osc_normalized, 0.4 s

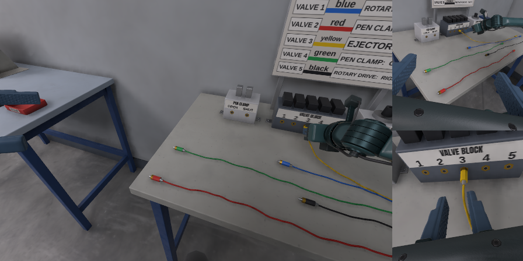R 559 -367 926, 81 -14 -57, -16 -99 1, 27. L 336 255 1131, 44 -87 -23, -90 -44 -6, 110. Base. Head 0 38. Camera 115 0 1279, 79 0 -62, 0 -100 0

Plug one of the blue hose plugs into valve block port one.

[-0.102, 0.059, -0.003, -0.001, 0.016, 0.421, 0.51, 0.000, 0.000, 0.000, 0.000, 0.000, 0.000, -1.00, 0.000, 0.000, 0.000, 0.000, 0.000]
